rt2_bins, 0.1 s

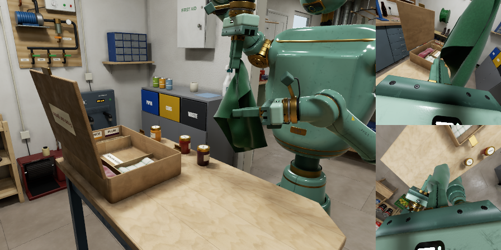R 487 -67 404, 6 -3 -100, -42 -91 0, 2. L 499 -36 274, 37 -92 -17, -93 -37 0, 2. Base. Camera 1045 343 438, -65 -70 -30, -73 68 1

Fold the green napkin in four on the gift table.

0 127 128 127 128 126 133 255 128 131 129 129 129 126 254 128 128 128
